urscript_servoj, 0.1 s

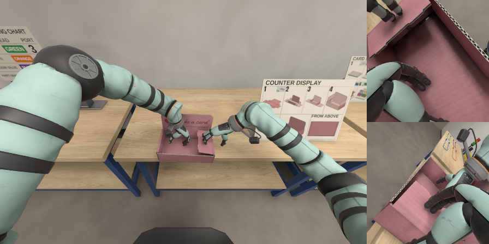R joints 46 48 -28 107 114 -92 -6, 455 -132 942, 1 6 -100, 12 99 7, 59, tips 13 3 105, 18 75 106, 3 76 105. L joints 121 22 -135 81 -38 38 130, 495 29 889, -7 41 -91, -16 89 42, 60, tips 12 -3 104, 18 -76 105, 3 -76 105. Torso joints 245. Base. Head 0 37. Camera 141 -1 1374, 72 0 -70, 0 -100 0
servoj([0.7991, 0.8383, -0.4898, 1.8667, 1.9906, -1.6013, -0.1079]) # right
rq_move(68) # right
set_thumb([0.013, 0.003, 0.105]) # right
set_index([0.018, 0.075, 0.106]) # right
set_middle([0.003, 0.076, 0.105]) # right
servoj([2.1104, 0.3755, -2.3503, 1.4129, -0.6695, 0.6676, 2.2681]) # left
rq_move(65) # left
set_thumb([0.012, -0.003, 0.104]) # left
set_index([0.018, -0.076, 0.105]) # left
set_middle([0.003, -0.076, 0.105]) # left
set_torso([0.245])
set_base([0.000, 0.000, 0.0000])
set_head([0.0016, 0.6490])

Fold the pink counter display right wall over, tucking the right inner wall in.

servoj([0.8394, 0.8212, -0.5337, 1.8349, 1.9900, -1.6334, -0.1019]) # right
rq_move(188) # right
set_thumb([0.014, 0.031, 0.101]) # right
set_index([0.017, 0.057, 0.104]) # right
set_middle([0.003, 0.067, 0.104]) # right
servoj([2.0999, 0.3543, -2.3624, 1.3944, -0.6737, 0.6790, 2.2718]) # left
rq_move(38) # left
set_thumb([0.012, -0.004, 0.105]) # left
set_index([0.018, -0.091, 0.103]) # left
set_middle([0.003, -0.076, 0.106]) # left
set_base([0.000, 0.000, -0.0001])
